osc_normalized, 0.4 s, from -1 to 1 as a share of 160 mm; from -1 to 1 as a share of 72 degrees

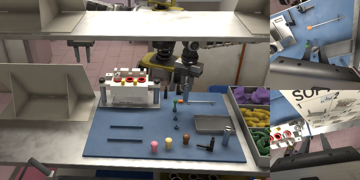R 493 -205 1111, 0 0 -100, 34 -94 0, 36. L 395 249 1018, 0 0 -100, 16 99 0, 23. Base. Camera 1380 448 1637, -77 -35 -54, -40 91 -2

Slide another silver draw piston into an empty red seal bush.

[0.000, 0.000, 0.000, 0.000, 0.000, 0.000, 0.35, 0.003, -0.135, 0.358, 0.000, -0.001, 0.133, 1.00, 0.000, 0.000, 0.000]
